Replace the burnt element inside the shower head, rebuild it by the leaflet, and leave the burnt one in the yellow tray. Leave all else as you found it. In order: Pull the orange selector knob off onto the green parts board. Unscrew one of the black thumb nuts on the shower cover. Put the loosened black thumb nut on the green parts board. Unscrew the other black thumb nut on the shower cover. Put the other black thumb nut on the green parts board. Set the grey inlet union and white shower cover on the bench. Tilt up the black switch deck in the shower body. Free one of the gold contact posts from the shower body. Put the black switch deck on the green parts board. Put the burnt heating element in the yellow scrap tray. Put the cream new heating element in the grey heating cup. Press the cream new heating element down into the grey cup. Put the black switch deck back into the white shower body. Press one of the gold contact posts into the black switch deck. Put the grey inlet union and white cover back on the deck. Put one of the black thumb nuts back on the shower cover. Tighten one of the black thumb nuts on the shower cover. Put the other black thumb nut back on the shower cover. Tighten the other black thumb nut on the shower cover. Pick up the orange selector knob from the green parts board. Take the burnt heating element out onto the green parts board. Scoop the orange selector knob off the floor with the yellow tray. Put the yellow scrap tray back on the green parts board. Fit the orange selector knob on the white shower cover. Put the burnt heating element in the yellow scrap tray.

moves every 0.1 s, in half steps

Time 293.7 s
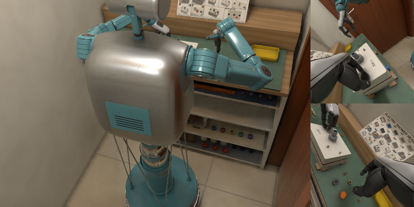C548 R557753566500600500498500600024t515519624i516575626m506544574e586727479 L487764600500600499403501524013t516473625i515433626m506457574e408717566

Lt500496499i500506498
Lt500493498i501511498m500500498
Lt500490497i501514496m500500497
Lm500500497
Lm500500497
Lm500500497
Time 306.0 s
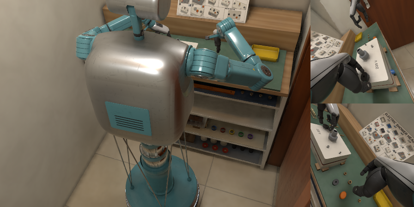C548 R557753566500600500498500600024t515519624i516575626m506544574e586727479 L487764600501600500401501490020t515478625i515429625m507456574e401720564

Lt500495500i500504500
Lt500496500i500504500
Lt500495500
Lt500495500i500501500
Lt500495500i500499500
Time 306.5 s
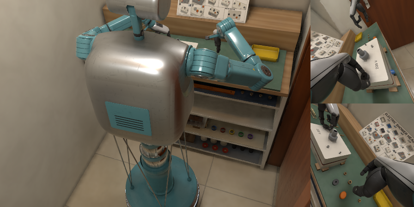C548 R557753566500600500498500600024t515519624i516575626m506544574e586727479 L487764600501600500401501490013t515472625i515432625m507456574e401720564

Lt500497499i500503500
Lt501494498i501507499m500500498
Lt501490497i502511498m500500497
hold
Lt501490497i501511497m500500497
Lm500500497
Lm500500497
Lm500500497
hold
Lm500500497
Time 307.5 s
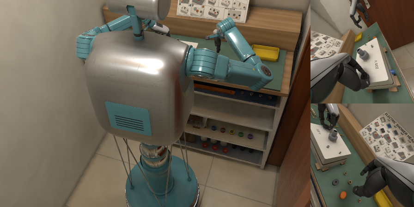C548 R557753566500600500498500600024t515519624i516575626m506544574e586727479 L487764600501600500401501490011t515471624i515433625m507456566e401720564

hold
Lm500500497
hold
hold
Lm500499499
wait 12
L500500500499492503500
